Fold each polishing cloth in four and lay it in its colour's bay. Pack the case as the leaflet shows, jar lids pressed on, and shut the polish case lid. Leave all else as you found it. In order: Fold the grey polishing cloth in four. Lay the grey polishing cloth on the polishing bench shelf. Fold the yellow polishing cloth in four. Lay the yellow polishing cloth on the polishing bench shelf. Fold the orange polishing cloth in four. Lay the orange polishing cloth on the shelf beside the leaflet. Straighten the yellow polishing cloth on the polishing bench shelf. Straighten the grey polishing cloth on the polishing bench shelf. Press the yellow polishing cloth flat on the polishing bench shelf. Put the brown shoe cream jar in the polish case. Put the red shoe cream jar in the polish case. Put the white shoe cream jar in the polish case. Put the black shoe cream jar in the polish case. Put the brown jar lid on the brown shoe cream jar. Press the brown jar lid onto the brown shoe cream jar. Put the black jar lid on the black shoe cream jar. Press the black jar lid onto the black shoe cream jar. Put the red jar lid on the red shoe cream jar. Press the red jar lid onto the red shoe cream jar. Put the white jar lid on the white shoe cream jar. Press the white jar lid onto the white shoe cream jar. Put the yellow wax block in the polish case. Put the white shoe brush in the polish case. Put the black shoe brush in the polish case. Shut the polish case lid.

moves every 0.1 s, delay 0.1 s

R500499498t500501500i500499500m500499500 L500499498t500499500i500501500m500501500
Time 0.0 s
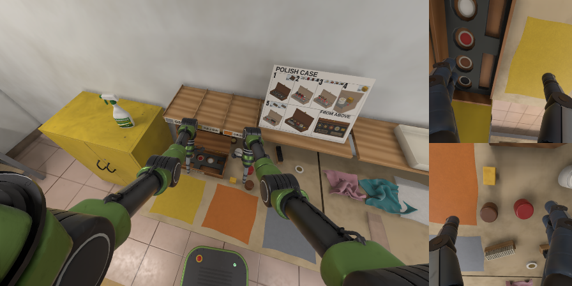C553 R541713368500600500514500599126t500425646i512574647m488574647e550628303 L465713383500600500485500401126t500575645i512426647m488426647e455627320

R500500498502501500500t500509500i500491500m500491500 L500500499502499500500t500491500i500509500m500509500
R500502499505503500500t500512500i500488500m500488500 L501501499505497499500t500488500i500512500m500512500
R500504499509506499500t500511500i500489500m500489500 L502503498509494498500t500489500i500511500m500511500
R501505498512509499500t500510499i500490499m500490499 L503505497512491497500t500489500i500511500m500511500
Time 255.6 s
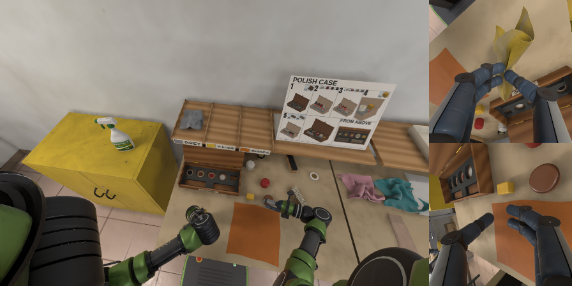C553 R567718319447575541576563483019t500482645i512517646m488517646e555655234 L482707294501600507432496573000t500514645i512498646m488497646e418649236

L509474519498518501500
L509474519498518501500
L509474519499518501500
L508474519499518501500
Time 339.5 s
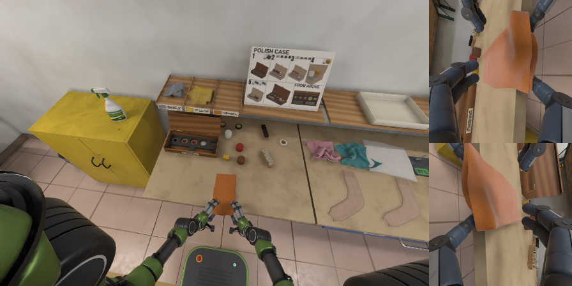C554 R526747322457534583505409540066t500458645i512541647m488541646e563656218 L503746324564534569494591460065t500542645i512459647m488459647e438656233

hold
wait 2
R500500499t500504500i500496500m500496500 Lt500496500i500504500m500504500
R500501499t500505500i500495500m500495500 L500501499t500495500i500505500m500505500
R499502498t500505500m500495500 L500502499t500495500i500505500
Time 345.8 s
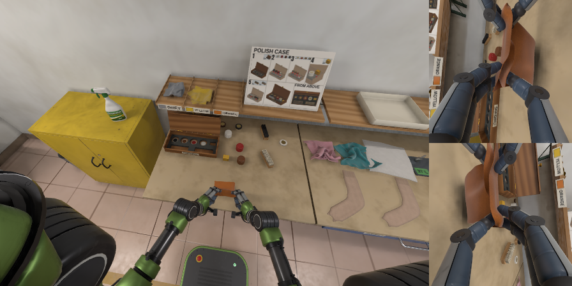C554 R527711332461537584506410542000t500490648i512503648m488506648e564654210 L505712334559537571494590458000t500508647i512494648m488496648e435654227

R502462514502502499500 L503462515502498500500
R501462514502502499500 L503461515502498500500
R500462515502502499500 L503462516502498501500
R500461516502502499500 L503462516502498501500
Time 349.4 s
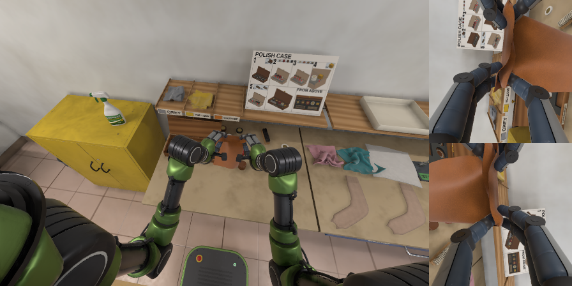C553 R529633359473530591505406533000t500490648i512504648m488506648e554656251 L506633362552530580495594467000t500508647i512494648m488496648e449656266

B552514500
B550514500
B546512501
B540510501
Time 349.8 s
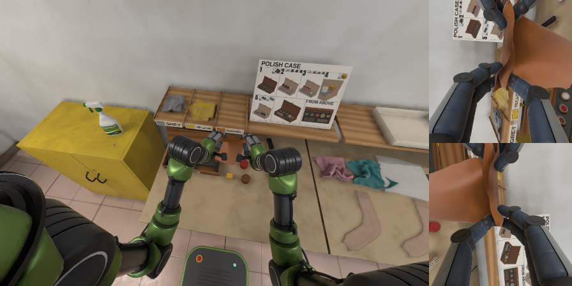C554 R528635356472531591505406533000t500490648i512504648m488506648e553657246 L505635359552531580496594467000t500508647i512494648m488496648e449657260

B531508500
B521506500
B510503500
hold
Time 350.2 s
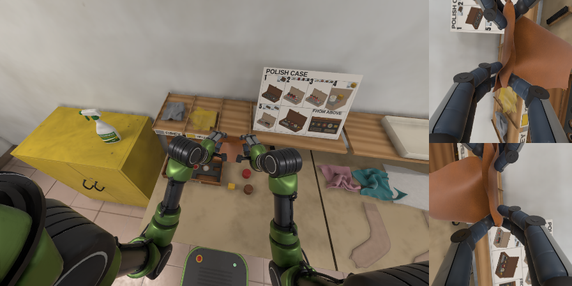C554 R529636354473531591505406533000t500490648i512504648m488506648e554658243 L506636357553531579496594467000t500508647i512494648m488496648e450658258

hold
hold
hold
hold
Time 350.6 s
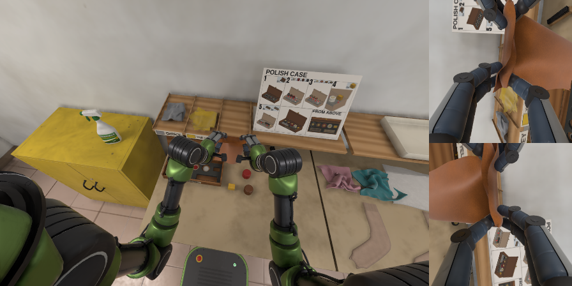C553 R529634354473530591505406533000t500490648i512504648m488506648e554657245 L507634357553530579495594467000t500508647i512494648m488496648e449657260

hold
hold
hold
hold
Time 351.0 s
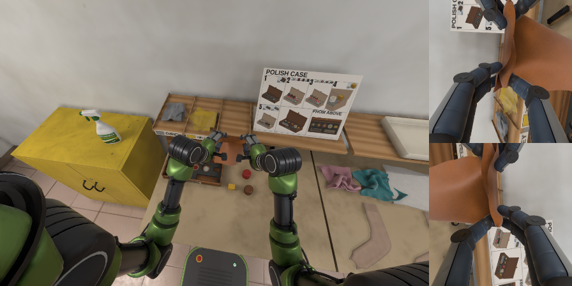C554 R529635354473531591505406533000t500490648i512504648m488506648e554658244 L507636357553531579495594467000t500508647i512494648m488496648e450658259

hold
hold
hold
R500500500 L500500500
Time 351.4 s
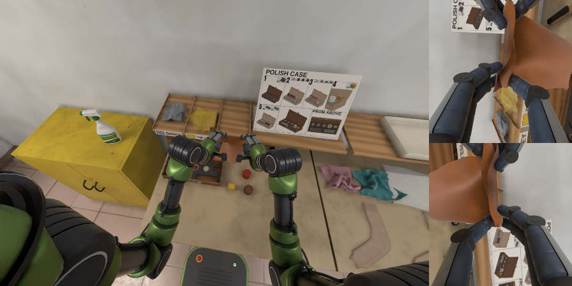C553 R529634355473530591505406533000t500490648i512504648m488506648e554656245 L507634358553530579495594467000t500508647i512494648m488496648e450656261

hold
hold
hold
Rt500515493i500490495m500489495
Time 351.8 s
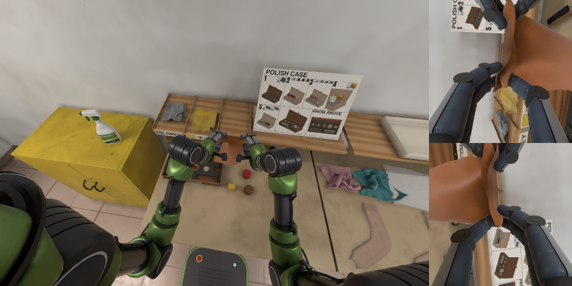C554 R529635354473531591505406533000t500490648i512504648m488506648e554658244 L507635357552530579495594467000t500508647i512494648m488496648e450658259

Rt500512495i500492496m500491496
Rt500511496i500493497m500492497
hold
hold
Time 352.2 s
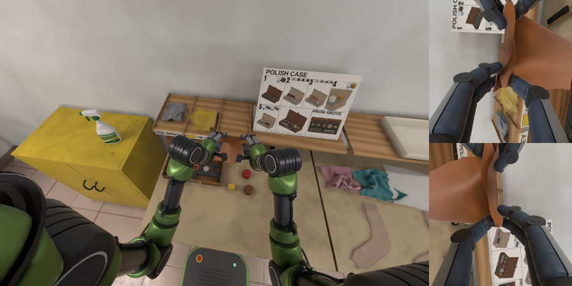C554 R529635354473531591505406533000t500490648i512504648m488506648e554658244 L507635357552530579495594467000t500508647i512494648m488496648e450658259

hold
hold
hold
hold
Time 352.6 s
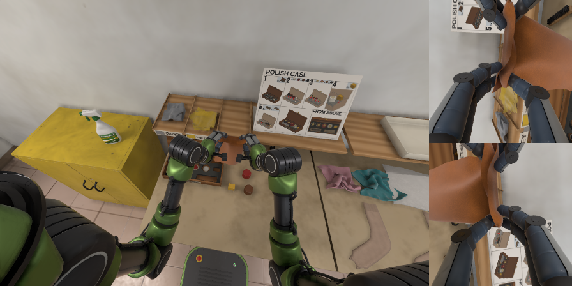C554 R529635354473531591505406533000t500490648i512504648m488506649e554658244 L507635357552530579495594467000t500508647i512494648m488496648e450658259

hold
hold
hold
hold
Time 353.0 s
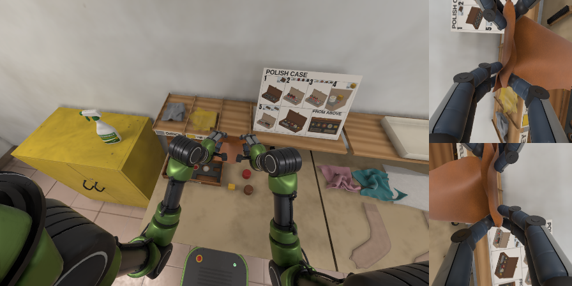C554 R529635354473531591505406533000t500490648i512504648m488506649e554658244 L507635357552530579495594467000t500508647i512494648m488496648e450658259

hold
hold
hold
hold
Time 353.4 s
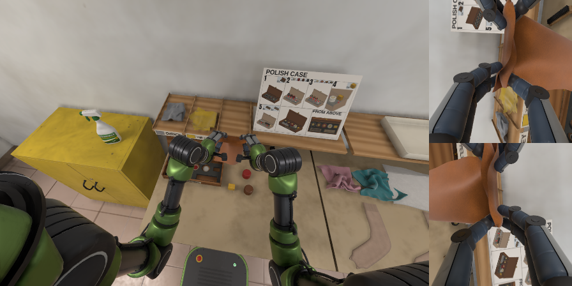C554 R529635354473531591505406533000t500490648i512504648m488506649e554658244 L507635357552530579495594467000t500508647i512494648m488496648e450658259

R501499504 L500499504
R502498510 L501499510
R503498518 L503499518
R503498524499500500500 L504499524499500500500
R504499527 L504498528
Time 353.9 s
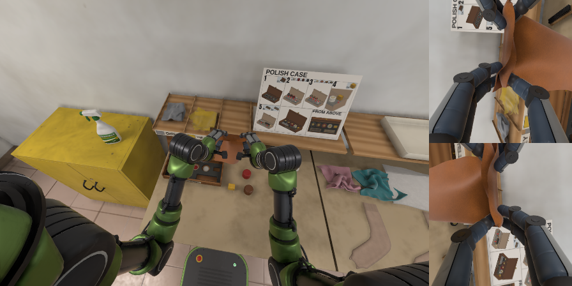C553 R530634358473531591505406533000t500490648i512504648m488506649e554656248 L508634361553530579495594467000t500508647i512494648m488496648e451656263

R504499528 L504498529
R505498527499500500500 L504498528499500501500
R505498527 L504497527
R505497527499500500500 L504497527499500501500
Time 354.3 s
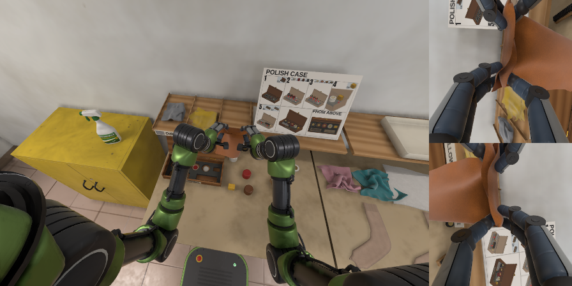C554 R531635366473532591505406534000t500490648i512504648m488506649e553656255 L509635369553531579495594466000t500508647i512494648m488496648e454656269

R505498527 L504498528499499500500
R505498527499501500500 L504498528499499500500
R505499528 L504498528499499500500
R505499528499500500500 L503498528499500500500
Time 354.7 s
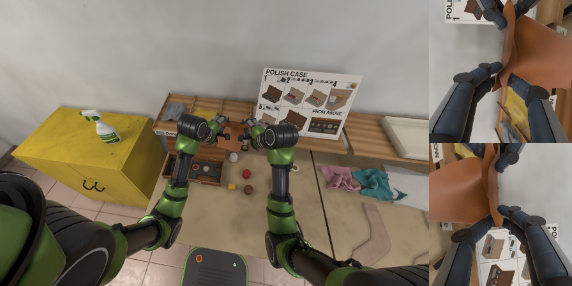C554 R532635375473533591505407535000t500490648i512504648m488506649e553654263 L510635378552533579495593465000t500508647i512494648m488496648e457653278

R505498528498500500500t500511495i500492497m500491496 L503499528498500500500
R505498528 L504499528
R505498528t500512495i500491496 L504498528498500501500
R505498528498501501500t500513495i500490496m500490496 L504498528
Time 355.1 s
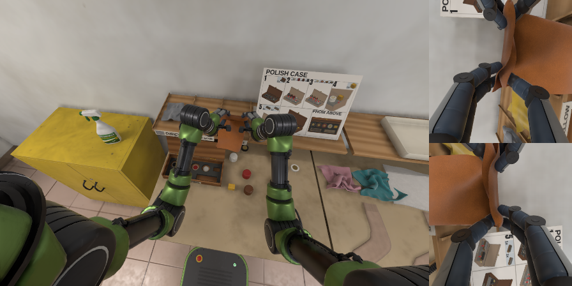C554 R534634385473534590505407537000t500490648i512504648m488506648e553650272 L511635388552534578495593463000t500508647i512494648m488496648e459650285

R506498528t500514493i500490495m500489495 L504498528498499501500
R506498528498501500500t500515493i500489495 L504499528
R505499528498500500500t500516493i500488495m500488495 L504499528498499500500
R505499528498500500500 L504500528
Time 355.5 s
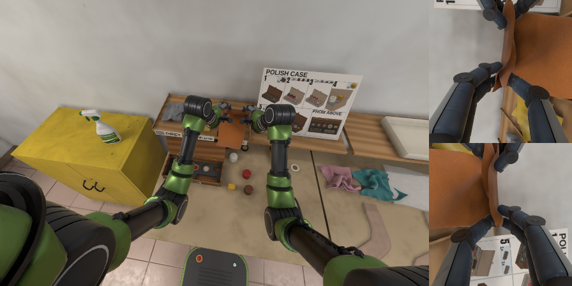C554 R535634394473536589506408539000t500490648i512504648m488506648e554647279 L513634397551536578494592461000t500508647i512494648m488496648e461646293

R504499528498500500500 L503500528498500500500
R504499528498501500500 L503500528498500501500
R504499528 L503500528
R504499528498501500500 L504499528498499501500
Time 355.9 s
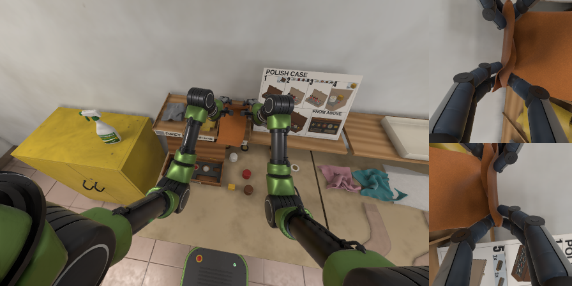C554 R537634404473538589506409541000t500490648i512504648m488505648e554642287 L514635407551538577494591459000t500508647i512494648m488496648e463642300

R504499526498500500500 L504499527
R504499522 L504499522
R503500517499500500500 L502499517499500500500
R502499510 L501498509
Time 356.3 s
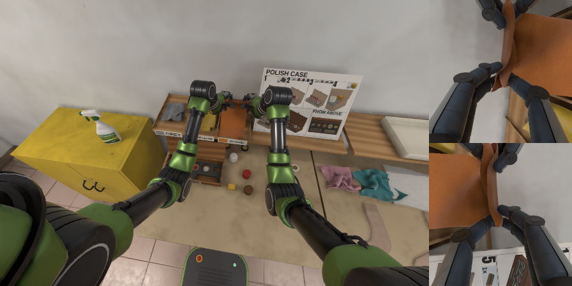C554 R538635413473540588506410543000t500490648i512504648m488505648e555636294 L516635416550540576494590457000t500508647i512495648m488496648e465636307

Rt500515493i500490495m500489495 L500498504
Rt500512495i500492496m500491496
Rt500511496i500493497m500492497
hold
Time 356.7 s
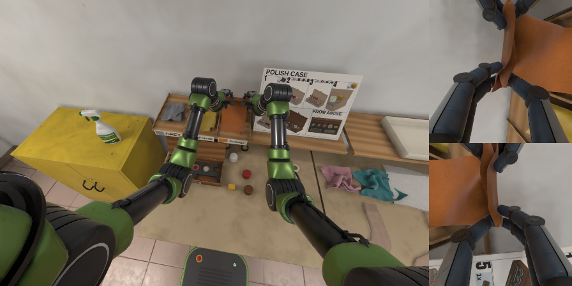C554 R539635415473540588507410543000t500490648i512504648m488506648e555635296 L516635418551540576494590457000t500508647i512495648m488496648e465634309

hold
hold
R500504498499500500500 L499504498499499501500
R500509497497501500500 L498508498498499501500
R499515496496501500500 L497514496496499501500
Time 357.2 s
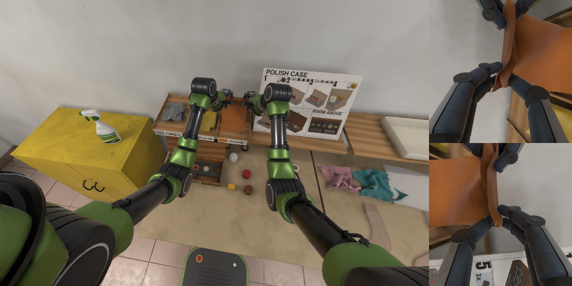C554 R539635416474540588507410543000t500490648i512504648m488506649e555635296 L516635419551540576494590457000t500508647i512495648m488496648e465634309

R498518495495501500500 L497517495495499501500
R497520493494501500500t500512495i500492496m500491496 L496520493494499501500
R497520491494501500500i500491496m500490496 L496521491494499501500
R497519489494501500500t500514494i500490496 L497520488495499502500
